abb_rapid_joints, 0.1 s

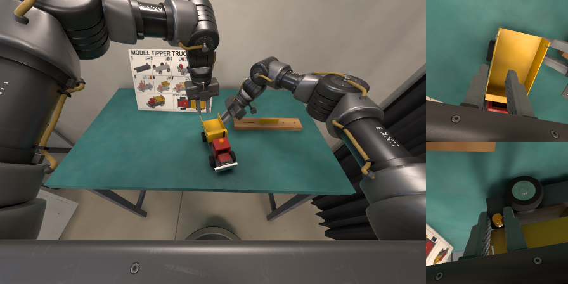R joints 87 13 -93 55 -65 35 32, 622 -40 59, -17 61 -77, -96 -28 -1, 19. L joints 117 -1 -117 75 -70 33 1, 574 38 166, 0 0 -100, 26 -96 0, 24. Torso joints 707. Base. Head 0 52. Camera 126 -1 536, 62 0 -79, 0 -100 0
T_ROB_R: MoveAbsJ [87.3,13.1,-93.4,55.1,-65.2,34.7,32.2], vmax, fine, tool0;
T_ROB_R: g_MoveTo 18.7;
T_ROB_L: MoveAbsJ [116.6,-1.2,-116.8,75.2,-70.2,32.8,1.1], vmax, fine, tool0;
T_ROB_L: g_MoveTo 24.1;
Set_torso [706.9];
Set_base [0.0,0.0,0.0];
Set_head [0.1,51.9];

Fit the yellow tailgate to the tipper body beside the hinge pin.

T_ROB_R: MoveAbsJ [88.2,13.6,-93.9,54.6,-65.9,35.9,31.4], vmax, fine, tool0;
T_ROB_L: MoveAbsJ [117.5,3.1,-115.7,81.2,-70.4,30.9,2.0], vmax, fine, tool0;
